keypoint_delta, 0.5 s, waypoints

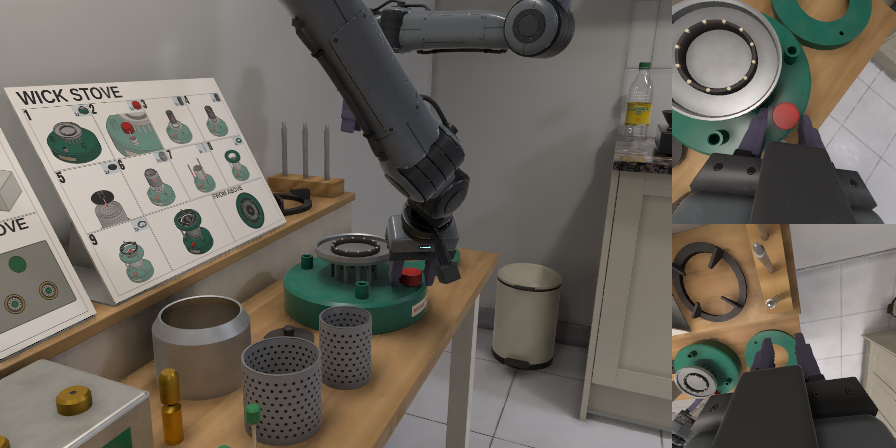R 34 141 1276, -12 99 6, 44 0 90, 32. L 118 327 853, -4 82 57, 100 0 8, 45. Base. Camera 400, 0 27 96, 100 0 0

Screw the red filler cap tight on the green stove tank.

R500500500 L525500507453499510462499471 B500500500
